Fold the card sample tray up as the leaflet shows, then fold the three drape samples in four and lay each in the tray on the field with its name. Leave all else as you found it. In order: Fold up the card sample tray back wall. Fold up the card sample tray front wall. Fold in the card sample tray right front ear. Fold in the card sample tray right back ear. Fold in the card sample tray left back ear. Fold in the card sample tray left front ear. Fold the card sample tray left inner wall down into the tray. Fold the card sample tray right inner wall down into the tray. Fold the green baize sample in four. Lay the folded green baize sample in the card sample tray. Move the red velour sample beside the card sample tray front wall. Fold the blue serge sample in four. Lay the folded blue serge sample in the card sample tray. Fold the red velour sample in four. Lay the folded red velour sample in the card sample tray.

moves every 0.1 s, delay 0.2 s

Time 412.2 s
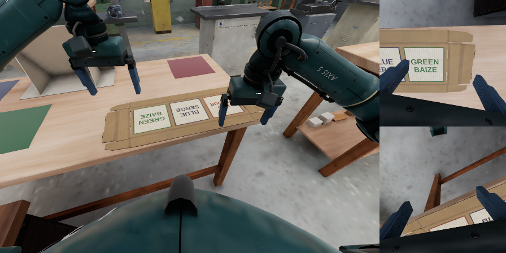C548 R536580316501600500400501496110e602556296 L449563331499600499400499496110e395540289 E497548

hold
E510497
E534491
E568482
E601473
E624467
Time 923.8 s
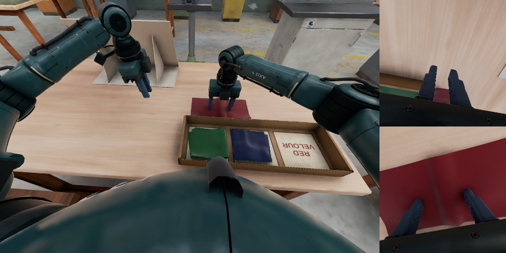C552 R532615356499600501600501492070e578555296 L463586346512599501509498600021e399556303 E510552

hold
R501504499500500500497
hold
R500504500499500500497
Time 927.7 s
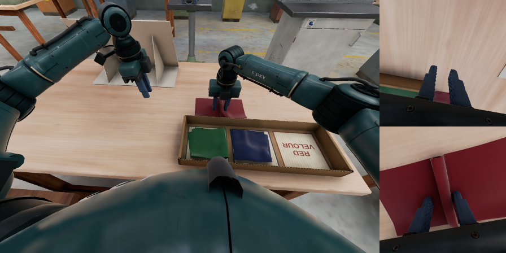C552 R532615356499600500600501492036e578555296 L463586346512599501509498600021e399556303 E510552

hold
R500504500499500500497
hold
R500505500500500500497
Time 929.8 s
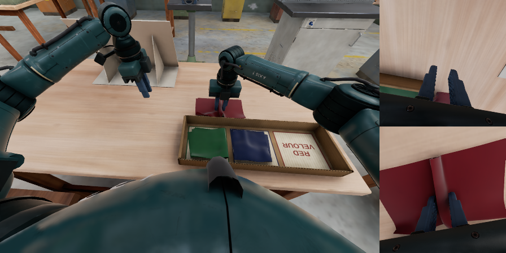C552 R532615356500600501600501492021e578555296 L463586346512599501509498600021e399556303 E510552

hold
R500503500
hold
hold
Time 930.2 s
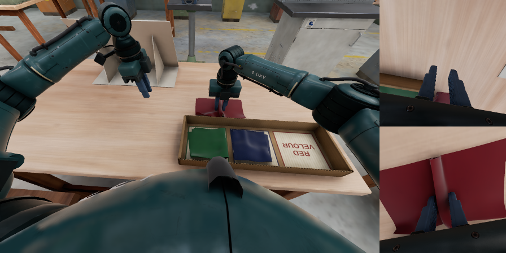C552 R532615356499600500600501492025e577555296 L463586346512599501509498600021e399556303 E510552

hold
hold
hold
R500503499500500500500
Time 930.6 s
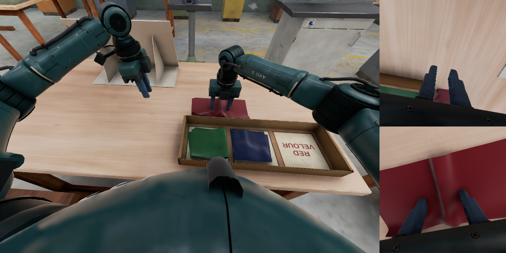C552 R532615356499600500600501492058e577555296 L463586346512599501509498600021e399556303 E510552

R500504499
hold
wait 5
R500503499500500500518
hold
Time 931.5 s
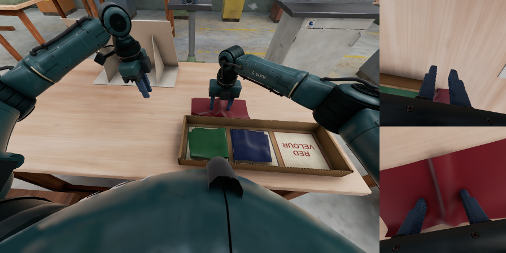C552 R532615356499600500600501492058e578555296 L463586346512599501509498600021e399556303 E510552

hold
R500504500
hold
hold
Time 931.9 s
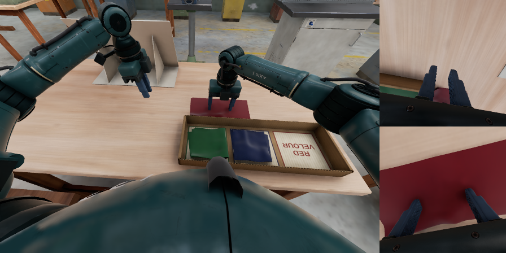C552 R532615356499600501600501492076e578555296 L463586346512599501509498600021e399556303 E510552

hold
hold
R500503500
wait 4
R500504500
hold
hold
R500504500499500500497
hold
R500504500500500500497
hold
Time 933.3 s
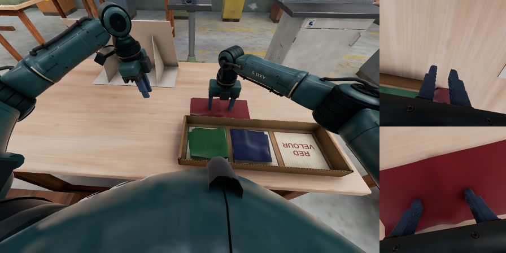C552 R532615356499600500600501492073e578555296 L463586346512599501509498600021e399556303 E510552

R501504500500500500497
hold
R501504499499500500497
hold
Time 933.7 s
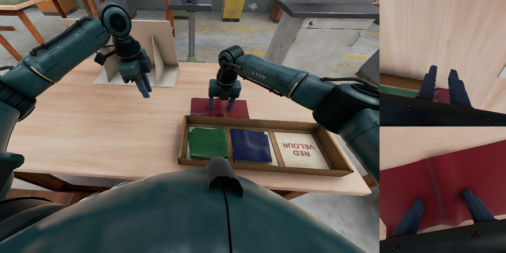C552 R532615356499600501600501492068e578555296 L463586346512599501509498600021e399556303 E510552

R500504500500500500497
hold
R500504500500500500497
hold
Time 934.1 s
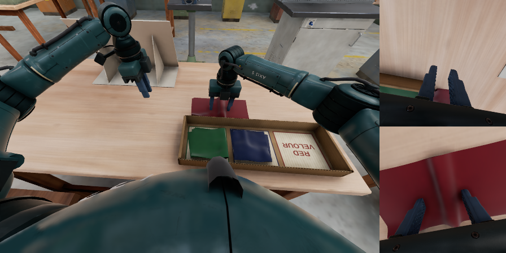C552 R532615356499600500600501492062e578555296 L463586346512599501509498600021e399556303 E510552

R500504499499500500497
hold
hold
hold
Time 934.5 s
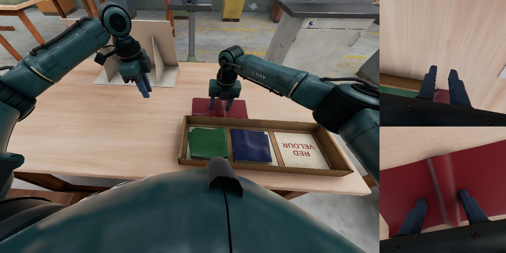C552 R532615356499600500600501492057e578555296 L463586346512599501509498600021e399556303 E510552

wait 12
R500498500500500500500
R501494500
R501491500
R500490500
R500493500
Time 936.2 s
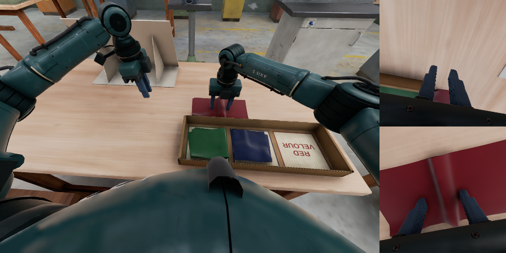C552 R532614355499600500600501492057e578555296 L463586346512599501509498600021e399556302 E510552

hold
hold
R500500500500500500495
hold
hold
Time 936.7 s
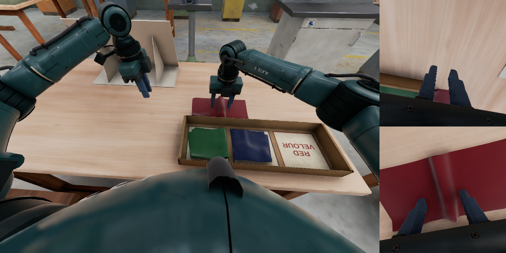C552 R532612355499600500600501492057e578553296 L463586346512599501509498600021e399556303 E510552

R500500500500500500495
hold
R500500500500500500495
hold
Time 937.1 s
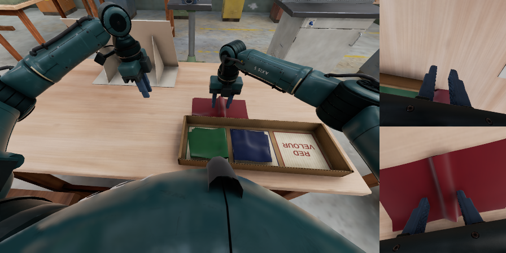C552 R532611355499600500600501492047e578553296 L463586346512599501509498600021e399556303 E510552

R500500500500500500495
hold
R500500500500500500497
hold
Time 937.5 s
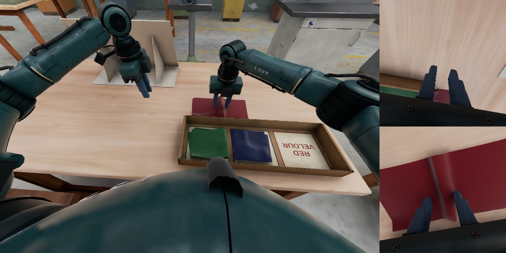C552 R532611355499600500600501492037e578553296 L463586346512599501509498600021e399556303 E510552

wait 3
R499502501
R499504501
R498506500
R497507500
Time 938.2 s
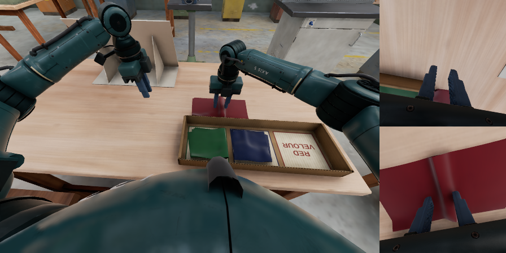C552 R532612356499600500600501492034e578553296 L463586346512599501509498600021e399556303 E510552

R497507500
R498506500
hold
hold
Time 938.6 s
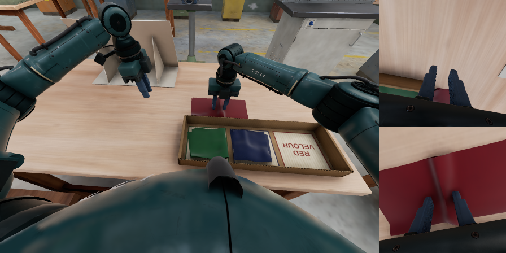C552 R531614356499600500600501492034e577555296 L463586346512599501509498600021e399556303 E510552

hold
R500501500
R500502500
R500504500
R500505500
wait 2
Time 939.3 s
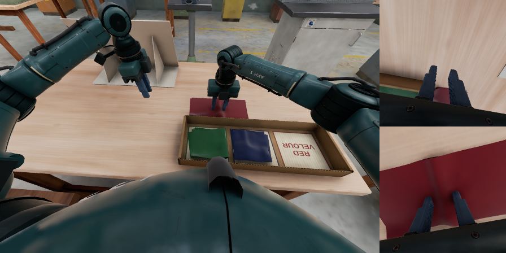C552 R531615356499600500600501492034e577555296 L463586346512599501509498600021e399556303 E510552

R500504500
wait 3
R500504500500500500497
hold
hold
R501504500499500500497
hold
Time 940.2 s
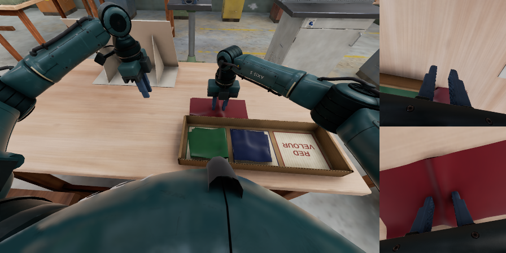C552 R531615356499600500600501493031e577555296 L463586346512599501509498600021e399556303 E510552

R500504500500500500497
hold
R501504500500500500497
hold
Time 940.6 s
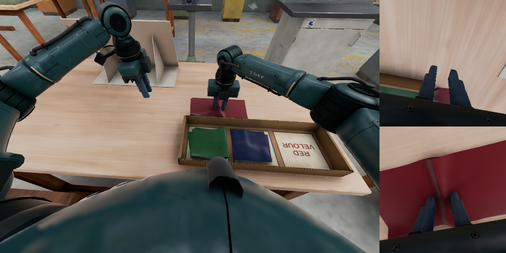C552 R531615356499600500600501493026e576555296 L463586346512599501509498600021e399556303 E510552

R501504500499500500497
hold
R500504500
hold
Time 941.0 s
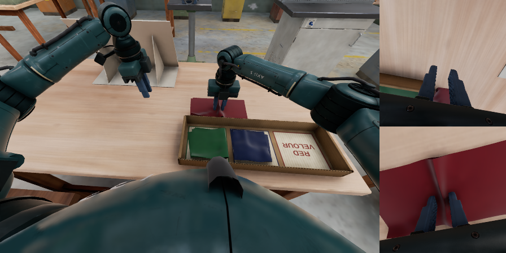C552 R531615356499600500600501493021e576555296 L463586346512599501509498600021e399556303 E510552

hold
hold
R500504500500500500504
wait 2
R501504499500500500497
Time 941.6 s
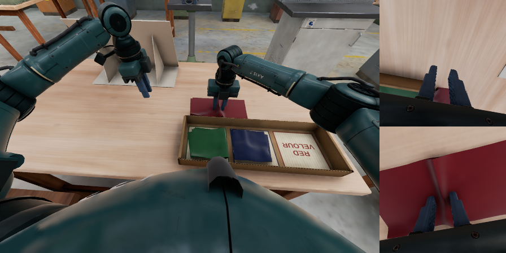C552 R531615356499600500600501493025e576555297 L463586346512599501509498600021e399556303 E510552

hold
hold
hold
hold
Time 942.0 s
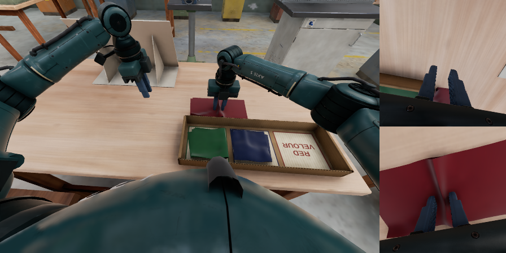C552 R531615356499600500600501493022e577555296 L463586346512599501509498600021e399556303 E510552

hold
R500499500
R500498499
hold
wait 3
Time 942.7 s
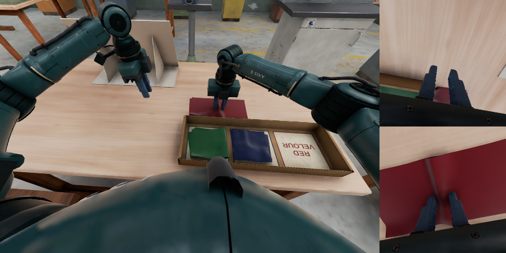C552 R531615355499600500600501493022e577555296 L463586346512599501509498600021e399556303 E510552

R502499500500500500540
R504499500500501499540
R504499500500501499537
R503500500500500500500
R502501500
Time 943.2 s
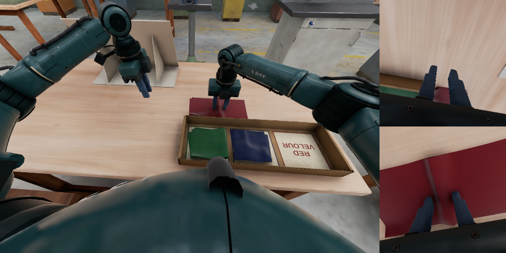C552 R531614356500600500600500492037e577555296 L463586346512599501509498600021e399556303 E510552

R501502500
R500502500
R501503500
hold
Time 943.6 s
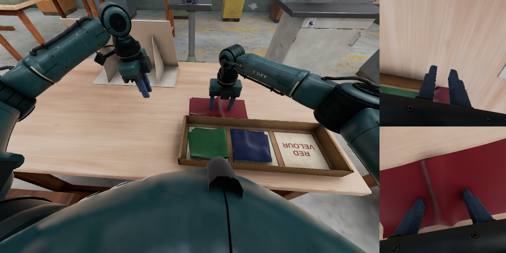C552 R532615356500600500600500492065e578555296 L463586346512599501509498600021e399556303 E510552

R500501500
hold
hold
hold
R500502500
R500503500
hold
R500504500
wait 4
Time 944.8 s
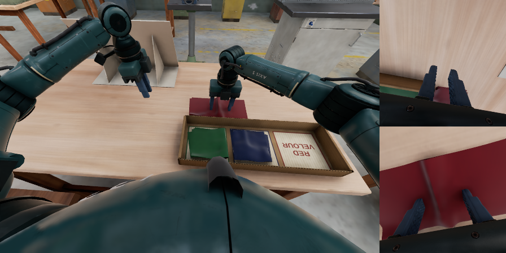C552 R532615356500600500600500492065e578555296 L463586346512599501509498600021e399556303 E510552

hold
R500504500500500500497
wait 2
R501504500500500500497
hold
R501504500499500500497
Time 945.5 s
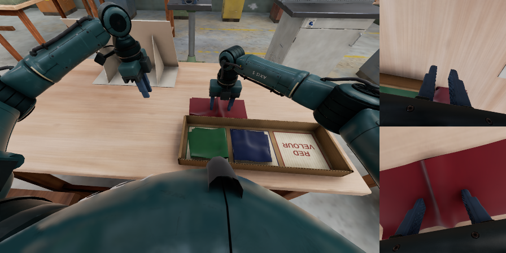C552 R532615356500600501600501492060e578555296 L463586346512599501509498600021e399556303 E510552

hold
R500504500500500500497
hold
R500504500500500500497
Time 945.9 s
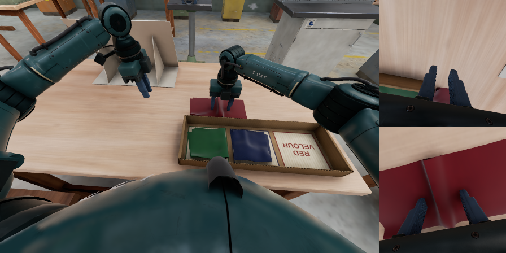C552 R533615356499600500600501492055e578555296 L463586346512599501509498600021e399556303 E510552

hold
R500504499500500500497
hold
R500504500499500500497
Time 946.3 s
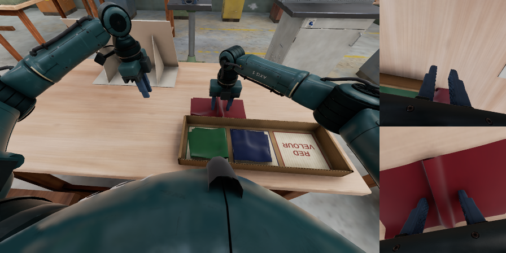C552 R532615356499600500600501492049e578555296 L463586346512599501509498600021e399556303 E510552

hold
hold
hold
hold
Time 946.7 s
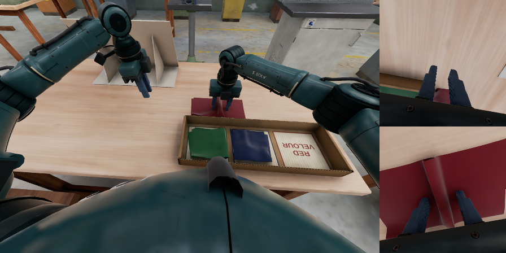C552 R532615356499600500600501492047e578555296 L463586346512599501509498600021e399556303 E510552

hold
R501503500500500500504
hold
R500504500
R500504500500500500497
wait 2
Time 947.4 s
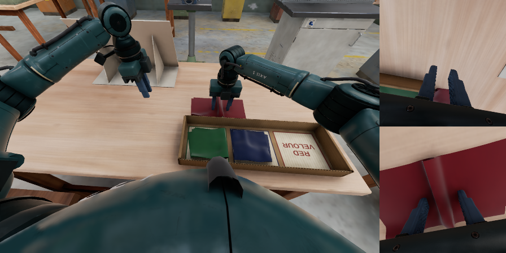C552 R533615356499600500600501492050e578555296 L463586346512599501509498600021e399556303 E510552

hold
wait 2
R500504499500500500497
hold
R500504500500500500497
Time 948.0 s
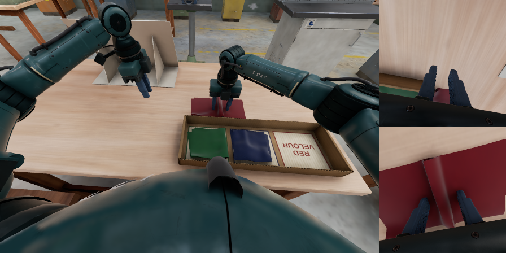C552 R532615356499600500600501492048e578555296 L463586346512599501509498600021e399556303 E510552

hold
R500504500499500500497
hold
R501504500500500500497
